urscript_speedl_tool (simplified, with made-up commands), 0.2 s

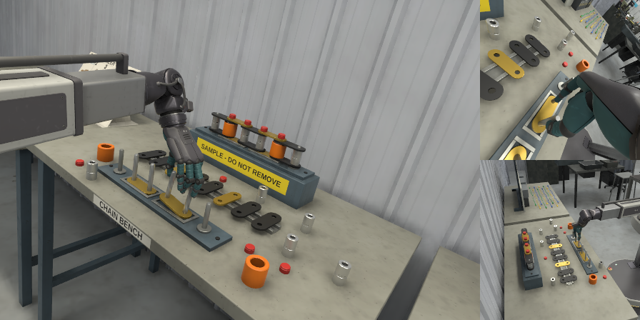R -71 364 765, -12 99 11, 82 16 -55, 57, tips 15 11 123, 21 63 122, 4 102 122, -12 80 120, -28 82 106. Base. Camera 1311, 7 35 94, 98 -21 0

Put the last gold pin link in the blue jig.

speedl(in_tool([0.000, -0.002, 0.015, -0.16, 0.00, -0.01]), a=5)
rq_move(139)
set_thumb([0.000, 0.000, 0.000])
set_index([0.000, 0.000, 0.000])
set_middle([0.000, 0.000, 0.000])
set_ring([0.000, 0.000, 0.000])
set_little([0.000, 0.000, 0.000])
set_base([0.000, 0.000, 0.00])
